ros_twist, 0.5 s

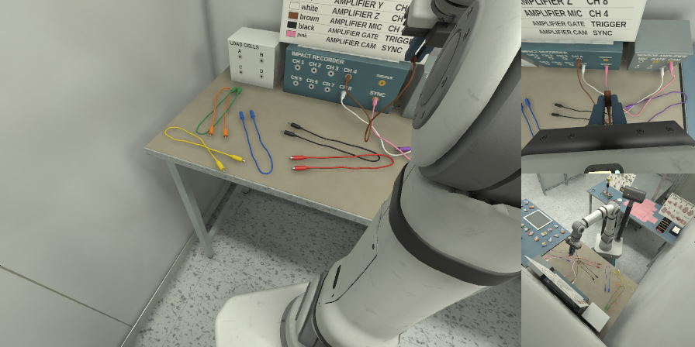R 465 -277 247, 46 -21 -86, -41 -91 0, 11. Base. Head -10 49. Camera 0 137 475, 64 -11 -76, -17 -98 0

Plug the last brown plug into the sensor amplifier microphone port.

twist: {linear: {x: 0.002, y: -0.183, z: -0.198}, angular: {x: 0.00, y: -0.01, z: -0.21}}
gripper: {position: 0.000}
cmd_vel: {linear: {x: 0.000, y: 0.000}, angular: {z: 0.000}}
head: {pan: 0.00, tilt: 0.00}
